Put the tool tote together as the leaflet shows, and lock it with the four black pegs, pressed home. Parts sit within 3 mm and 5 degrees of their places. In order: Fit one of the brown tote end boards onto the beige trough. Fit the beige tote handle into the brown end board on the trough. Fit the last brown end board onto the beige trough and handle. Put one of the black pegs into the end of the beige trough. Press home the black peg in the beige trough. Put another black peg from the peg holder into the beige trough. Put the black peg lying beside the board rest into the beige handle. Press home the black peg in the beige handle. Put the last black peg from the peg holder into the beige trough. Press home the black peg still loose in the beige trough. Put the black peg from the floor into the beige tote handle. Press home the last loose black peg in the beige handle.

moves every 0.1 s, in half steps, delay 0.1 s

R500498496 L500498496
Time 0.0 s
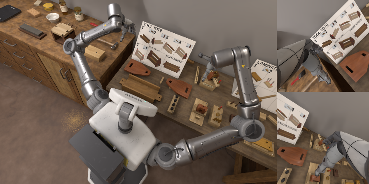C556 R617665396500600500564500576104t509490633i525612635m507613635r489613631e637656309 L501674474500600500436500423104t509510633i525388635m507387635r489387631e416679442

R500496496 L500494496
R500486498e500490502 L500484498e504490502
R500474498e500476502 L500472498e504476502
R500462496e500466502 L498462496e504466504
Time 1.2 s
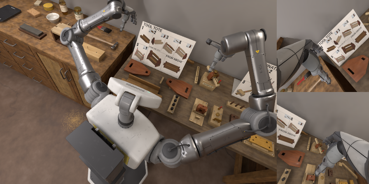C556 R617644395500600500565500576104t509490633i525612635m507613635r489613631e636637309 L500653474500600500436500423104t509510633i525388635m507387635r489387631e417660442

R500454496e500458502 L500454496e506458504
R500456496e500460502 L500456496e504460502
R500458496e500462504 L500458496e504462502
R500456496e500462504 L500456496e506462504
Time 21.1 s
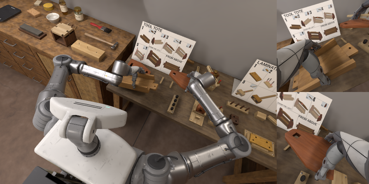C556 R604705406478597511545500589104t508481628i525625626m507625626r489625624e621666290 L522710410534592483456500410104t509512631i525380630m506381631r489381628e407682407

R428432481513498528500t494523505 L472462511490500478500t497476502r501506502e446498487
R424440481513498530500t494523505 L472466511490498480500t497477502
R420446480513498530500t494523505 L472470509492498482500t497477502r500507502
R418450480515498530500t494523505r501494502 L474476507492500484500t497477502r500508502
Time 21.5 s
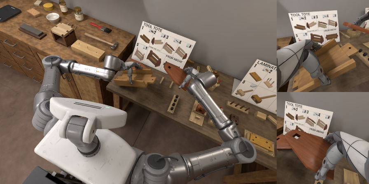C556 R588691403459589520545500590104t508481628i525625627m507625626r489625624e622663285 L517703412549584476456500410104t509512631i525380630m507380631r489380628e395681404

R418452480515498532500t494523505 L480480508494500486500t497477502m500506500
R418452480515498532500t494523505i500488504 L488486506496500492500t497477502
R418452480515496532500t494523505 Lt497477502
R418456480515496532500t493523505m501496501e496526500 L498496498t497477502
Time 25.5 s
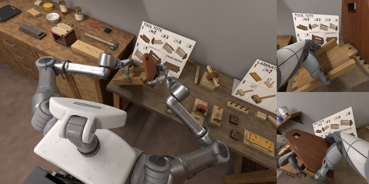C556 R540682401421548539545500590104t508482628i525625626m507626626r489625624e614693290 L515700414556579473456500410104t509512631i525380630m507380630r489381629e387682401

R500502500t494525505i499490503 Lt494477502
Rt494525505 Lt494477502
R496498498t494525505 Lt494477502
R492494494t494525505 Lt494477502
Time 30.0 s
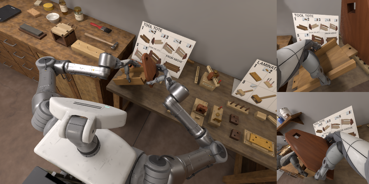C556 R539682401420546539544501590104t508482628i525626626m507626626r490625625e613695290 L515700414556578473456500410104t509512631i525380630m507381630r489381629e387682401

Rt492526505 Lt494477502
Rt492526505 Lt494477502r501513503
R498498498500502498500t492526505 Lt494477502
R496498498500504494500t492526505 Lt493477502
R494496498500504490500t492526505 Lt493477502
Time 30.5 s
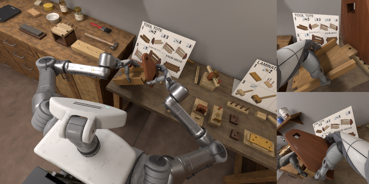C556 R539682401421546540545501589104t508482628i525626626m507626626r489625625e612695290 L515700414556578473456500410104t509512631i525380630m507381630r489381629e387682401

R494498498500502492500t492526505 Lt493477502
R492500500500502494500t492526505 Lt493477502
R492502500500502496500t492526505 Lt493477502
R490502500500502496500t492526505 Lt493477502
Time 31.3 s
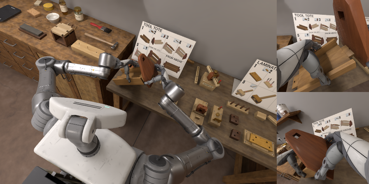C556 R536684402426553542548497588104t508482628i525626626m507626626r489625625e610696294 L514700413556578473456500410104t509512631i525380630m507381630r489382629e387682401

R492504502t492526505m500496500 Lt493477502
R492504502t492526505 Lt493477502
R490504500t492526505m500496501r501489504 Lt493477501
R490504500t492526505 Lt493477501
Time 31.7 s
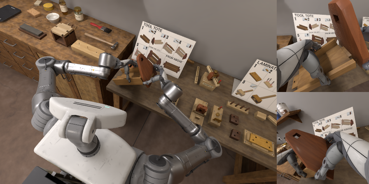C556 R534686403426553542548497588104t508482628i525626626m507626626r489625625e609698296 L514700414556578473456500410104t509512631i525380630m507381630r489382629e387682401

R492504502t492526505 Lt493477501
R494502502t492526505r501488504 Lt493478502
R494500500t492526505 Lt493478502
R494500498t492526505 Lt493478501
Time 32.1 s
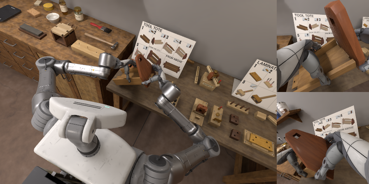C556 R533687404426553542548497588104t508482628i525626626m507626626r489625625e608700297 L514700414556578473456500410104t509512631i525380630m507381630r489381629e387682401

R494500498t492526505 Lt493477501
R494502500t492526505 Lt493478501
R494502500t492526505 Lt493478501
R494500500t492527505 Lt493478501
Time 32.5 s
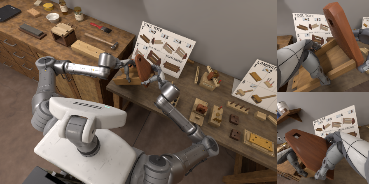C556 R532688404426553542548498588104t508482628i525626626m507626626r489625625e607700297 L514700414556578473456500410104t509512631i525380630m507381630r489381629e387682401

R500496496t492527505 L498496498t493478501
R500496496t492527505 Lt492478501
Rt492526505 Lt492478501
Rt492527505 Lt492478501r501513504
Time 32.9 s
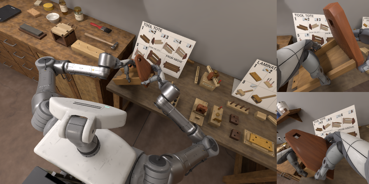C556 R532688404426553542548498588104t508482628i525626626m507626626r490625625e607700297 L514700414556578473456500410104t509512631i525380630m507380630r489381629e387682401

Rt492527505 Lt492478501
Rt492527505 Lt492478501r501514504
Rt493522505i500493503r501491503 Lt492478501
Rt497509502i500497501m500498500r500496502 Lt492478501
Rt500500499i500500499m500501500r500501500 Lt492478501
Rt500499500i500501500 Lt492478501
Ri500501499m500501499r500501499 Lt492478501
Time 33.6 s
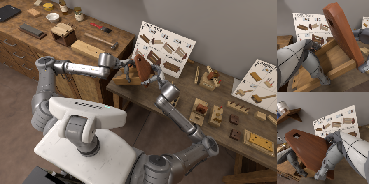C556 R532688404426553542548497588104t508481627i525627625m507627626r489626625e607701297 L514700414556579473456500410104t509512631i525380630m507380630r489381629e387682401

Rt500500501i500501499m500501498 Lt492478501
Rt500498500i500502498m500503497r500502498 Lt492478501
Rt499493497i500505496m500506496r500506495 Lt492478501
Rt499490492i500505496r500506494 Lt492478501
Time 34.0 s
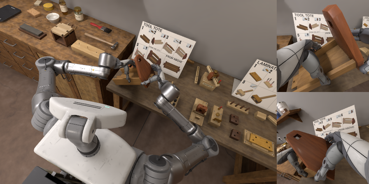C556 R532688404426552542548497588104t507478627i525628624m507629624r489628624e607701297 L514700414555579473456500410104t509512631i525380630m507380630r489381629e387682401

Rt499492495i500503498m499502499 Lt492478501
Lt492478501
Rt500494495i499503498m500503498r500504496 Lt492478501
R502496496t499493493i499505495m500506495r500506494 Lt492478501
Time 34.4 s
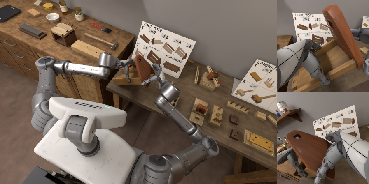C556 R532688404426552542548497588104t506470623i525633620m506633621r489633618e607701297 L514700414555579473456500410104t509512631i525380630m507380630r489381629e387682401

R508492492 Lt492478501
R514486486t500501500i500499501m500499501r500499501 Lt492478501
R528478481t500500499i500500501m500499500r500500501 Lt492478501
R542472475500500498500t500501501i500501500m500499501 L500494496t492478501
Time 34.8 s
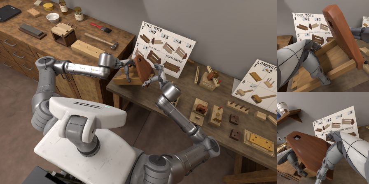C556 R533686403426552542548497588104t506464617i525637616m507638617r489638613e608699296 L514700414556579473456500410104t509512631i525380630m507380630r489381629e387682401

R559468471498500496500i501500500r499498502 L504498494502500504500t492478501
R577466471498500496500t500504502i500497501m500498501r500494505 L510504492504500508500t492478501
R590474478496500494500t500501500i500499501m500499501r500498501 L518512488508500512500t492478501
R598486484494500490500t500502503i500496504m500496504r500497502 L524520484510500518500t492478501
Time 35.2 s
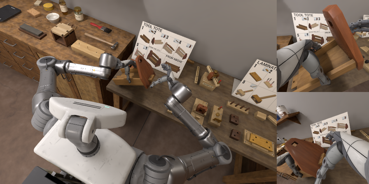C556 R546680398427554542548497588104t506466618i525636618m507636618r489635616e616689286 L515701413553580474456500410104t509512631i525380630m507380630r489381629e389682402

R598496492492498486500t500504505i500494506m500493506r500495504e529424453 L526522485512500522500t492478501
R596504502490498484500t501509507i500490508m500491508r500493506e521430470 L526526483512500522500t492478501
R594510512490500480500t501512506i500489508m500490508r500491507e512444488 L526528483512500524500t491478501
R590518520488500476500t501510504i500489507m500489507r500490507 L524532484512500524500t491478501
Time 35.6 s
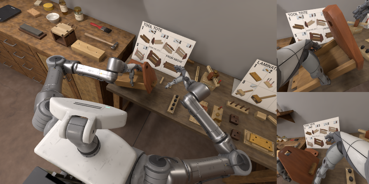C556 R568680397432563537547498588104t507472624i525629624m507629625r489630621e623674275 L521708410540590481456500410104t509512631i525380630m507380630r489381629e401682405

R583522528485500474500i500489506m500489506r500489507 L522532486512500524500t491478501
R581526534485500472500t500503500i500490506m500489505r500489506 L520532486512500522500t491478501
R579528536485500470500t500504502i500490505m500489504r500490504 L516528488512500520500t491478501r501513503
R579530538485500468500t501507504i500489502m500489501r500490502 L512526490510500518500t491478501
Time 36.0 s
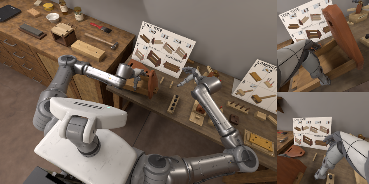C556 R589686403445578529545498589104t508482629i525616633m506615634r489616630e623666279 L526717408523597489456500410104t509512631i525380630m507380630r489381629e415682408

R577530537485500468500t501509505i500489501m500490501r500490500 L508520492508500516500t491478501
R573528535485500470500t501510503i500491500m500490500r500489500 L506514492506502512500t491478501r501514504
R559524529487500474500t502511501i500491500m500490500r500489500 L502510494506502508500t491478501
R542518521490500480500t502510501i500490500m500490500r500490500 L500506496504500506500t491478501
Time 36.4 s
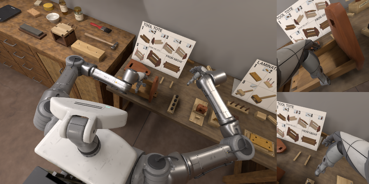C556 R607694410463591519544499590094t509491633i525601636m506601635r489602631e621663290 L528723407511599494456500410104t509512631i525380630m507380630r489381629e424682408

R522510510494502488500t501506499i500490500m500490500r500490500 L500502496502500504500t491478501r501512503
R506502504498502494500t501505499i500490500m500489500r500490500 L500508498t493482501i499514504m500504500r501509503
Rt501507500i500490500m500489500r500489500 L498508498500500502500t497493501i500506502m500502500r500504501
Rt502509500i500494500m500495500r500495500 L498508498t500501500i501500500m500499500r501500500
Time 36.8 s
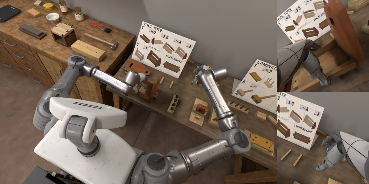C556 R614697413472595514544500590072t511502634i525590636m506590635r489590631e619662295 L528724406508600497456501410104t509512631i525380630m507380630r489381629e426683408

Rt502510500i500495500m500495500r500495500 Lt500501499i501500500r500500499
Rt502511500i500496500r500496500 L498506500t500500499i500500499m500499499
Rt502511500 Lt500500499i499500500r500499499
Rt500504500i500496500m500498500 Lt500502499i500499499m500497498r500497499
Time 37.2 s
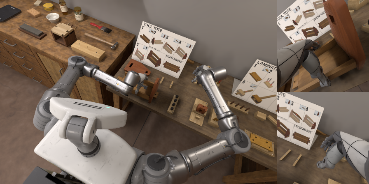C556 R614697414472595514544500590049t513515634i525580636m506580635r489581631e619662295 L528725407507600497456501410104t508514630i526377629m507379629r490380628e426683408

Ri500499500m500499500 Lt499509497i500495496m500493496r500494496
Rt500501500 Lt498514496i500491493m500490494r499491493
Rt501503500i500502500m500501500 Lt499510497i499493495m499493496r499495495
Ri500501500 Lt499506497i499498499m499497498r499495496
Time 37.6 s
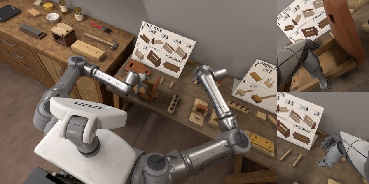C556 R614697414472595514544500590042t513519634i525578636m506578635r489579631e619662295 L528725406507600497456500410104t507522628i525372624m507372625r489374624e426683408

Lm500501500
Rt500501500 Lt500503498i500500499m500500499r500497497
L498488498i500499499
L498474500m500499500e504478506
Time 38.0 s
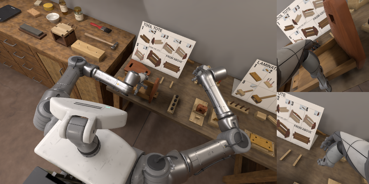C556 R614697414472595514544500590041t514522634i525579636m506579635r489579631e619662295 L528725406507600497456500410104t507527625i525370623m507370623r488369620e426683408

L498458500m500499500
L496446500t500503498m500499500r500499499
L482432502500500502500t500502498
L462424505t500501499
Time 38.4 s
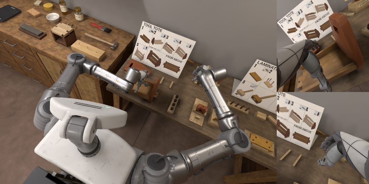C556 R614697414472595514544500590040t514522634i525579636m506579635r489579631e619662295 L528717407507600497456500410104t506530624i525368622m507368623r489368618e427677409

L440436509502500504500t500501498i500499499m500499499
L422454512t500501499e436462503
L414466516502500504500t500500498i500498498m500498498r500499499e422466498
L410472516502500506500i500499499m500499499e416468494
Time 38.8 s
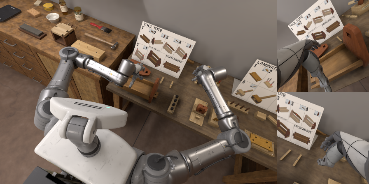C556 R614697413472595514544500590040t514522634i525579636m506579635r489579631e619662295 L517704409505600498456501410104t506532622i525368621m507367622r489367618e417669411

L414476516t500501498i500498499m500498499r500498499
L418474516500500504500i500499499m500499499
L430478513502500506500i500499499m500499499r500499499
L446484507t500501499
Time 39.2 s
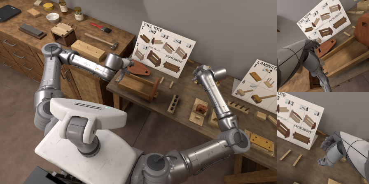C556 R614697414472595514544500590040t514522634i525579636m506579635r489579631e619663295 L500699412503600499456501410104t506532620i525366620m507366620r488365617e398662408

L470490503
L488498500
hold
hold
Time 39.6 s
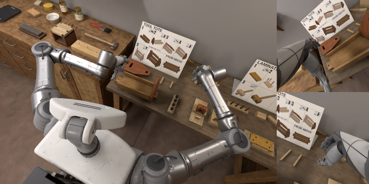C556 R614696413472595514544500590040t514522634i525579636m506579635r489579631e619663295 L490696414501600500456501410104t506533619i525365619m507365620r488365616e390660406

hold
B504500500
B513500500
B523500500
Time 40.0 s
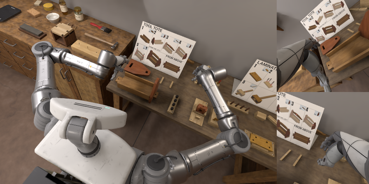C556 R614697414472595514544500590040t514522634i525579636m506579635r489579631e620663296 L490696414501600500456500410104t506533619i525365619m507365620r488365616e391660407

B532500500
B539500500
B544500500
B546499500
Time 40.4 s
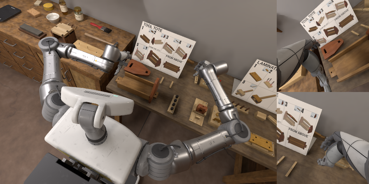C556 R620697426472595514544500590040t514522634i525579636m506579635r489579631e625663308 L497697427501600500456500410104t506533619i525365619m507365620r488365616e397660418

B546499500
B543500500
B538500500
B530500500
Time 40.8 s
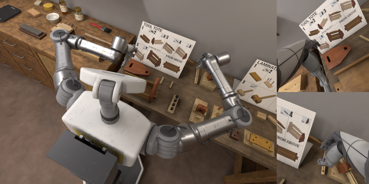C556 R629697444472595514544500590040t514522634i525579636m506579635r489579631e635663325 L506696444500600500456500410104t506533619i525365619m507365620r488365616e406659436

B522500500
B511500500
hold
hold
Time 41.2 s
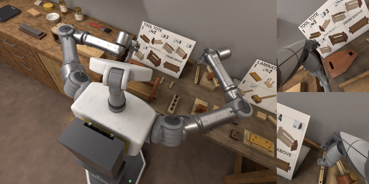C556 R634697453472595514544500590040t514522634i525579636m506579635r489579631e639663334 L510697453500600500456500410104t506533619i525365619m507365620r488365616e410659445

hold
R500502502
hold
hold
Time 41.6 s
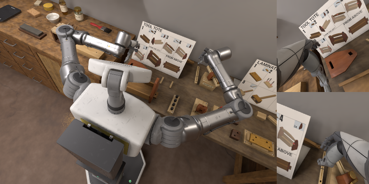C556 R633696452472595514544500590040t514522634i525579636m506579635r489579631e639663334 L510696453501600500456500410104t506533619i525365619m507365620r488365616e410659445

L498496496
hold
hold
R500500502i500498500 L498502500
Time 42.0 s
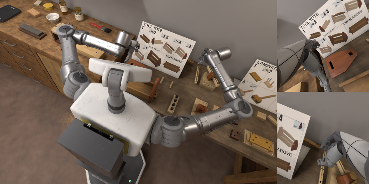C556 R633697452472595514544500590040t514522634i525579636m506579635r489579631e639663334 L510696453501600500456500410104t506533619i525365619m507365620r488365616e410659445

R502512516t501504500i500495500m500496500r500496500 L500516502
R505526534t501505500i500494500m500495500r500495500 L500532506
R511542554i500494500m500495500r500495500 L502542508
R515550568500500498500t501504500i500494500m500495500r500495500 L502544508
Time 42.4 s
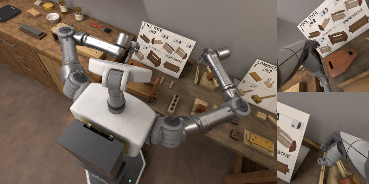C556 R634700456472595514544500590033t514526634i525574636m506576635r489576631e637665338 L510700454500600500456500410104t506533619i525365619m507365620r488365616e410662445

R517554574t501504500i500494500m500495500r500495500 L502544508
R515556572500500496500t501504500i500493500m500495500r500495500 L500544508
R509562564t501504500i500493500m500495500r500495500 L500542506
R501562554500502496500t501504500i500493499m500495500r500495500 L500542506
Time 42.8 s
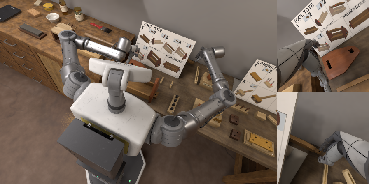C556 R638711470472595513544501590023t515530634i525568636m506570635r489570631e628670355 L511709456500600500456500410104t506533619i525365619m507365620r488365616e410669444

R495556536500502494500t501504500i500493499m500495500r500495500 L502540506
R492542522t501504500i500494500m500495500r499495500 L500534504
R494528512t501504500i500496500m500495500r499495500 L500518500
R496516506t501504500i500497500m500495500r500494500 L500506498
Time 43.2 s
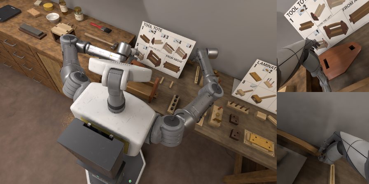C556 R638725482474596512544501590009t516535634i525558636m506563636r489563632e618674366 L511719458500600500456500410104t506533619i525365619m507365620r488365616e410675443

R496508500t501504500m500495500r500494500
Rt501504500m500495500
Rt501504501
Rt501504501
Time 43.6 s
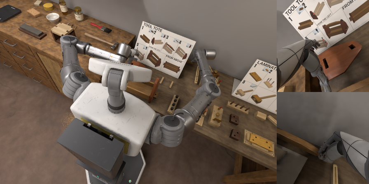C556 R638727483475596512544500590000t517540634i525555636m506557636r488556632e616676367 L511720458501600500456500410104t506533619i525365619m507365620r488365616e409675443

Rt501505500
R498500498t501508497i499496498m500498498
R500504500t501511495i498493497m500497498
R500504500500500498500t502522490i497487494m500494497
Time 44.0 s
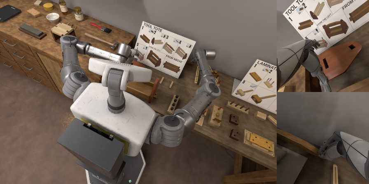C556 R638728483475596513544500590000t518545635i525555636m506555635r488555632e616676368 L511720458501600500456500410104t506533619i525365619m507365620r488365616e409675443

Rt503528486i496483492m499492496
R498500496500500500500t503527487
Rt503526488
R504502492t503524488i495483492
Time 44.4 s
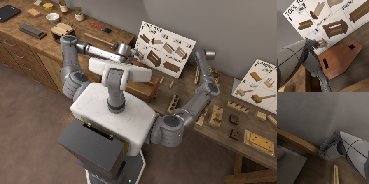C556 R638729483475596512544500590000t518549633i526555635m505551633r488555631e615676368 L511720458501600500456500410104t506533619i525365619m507365620r488365616e409675443

R512502488500500498500t502524488
R526500483500500496500t502523488
R536498479500500496500t502523488
R542498475500500496500t502523488
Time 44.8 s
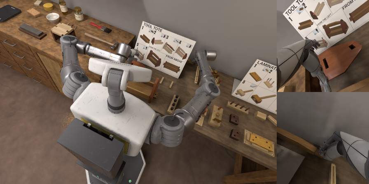C556 R641729482477597512544499590000t518549633i526556636m505549632r488555631e616676367 L511720458501600500456500410104t506533619i525365619m507365620r488365616e409675443

R545500473502502494500t502523488
R547500471502502492500t502523488
R547502471500502492500t502523489
R547500473500502492500t502523489
